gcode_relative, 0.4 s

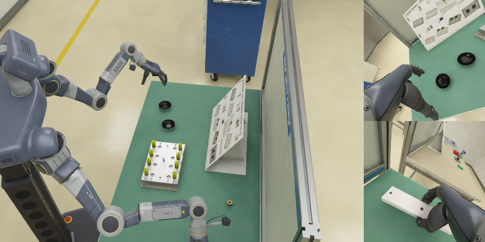R 519 -583 67, 16 -9 -98, -46 -89 0, 35, tips 15 21 124, 23 71 125, 7 71 125, -10 40 59, -21 40 53. L 580 389 152, 0 0 -100, -94 33 0, 96, tips 15 12 123, 23 -106 124, 6 -106 125, -10 -40 66, -21 -39 60. Base. Camera 291 -1068 1394, 20 66 -72, 95 -31 -2

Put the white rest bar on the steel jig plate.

T1 G91 G1 X-2.5 Y83.4 Z17.2 A-0.2 B-0.1 C15.1 S20.8
T1 M100 (ring) 0.1 0.8 -1.0
T1 M100 (little) -0.3 0.8 -1.1
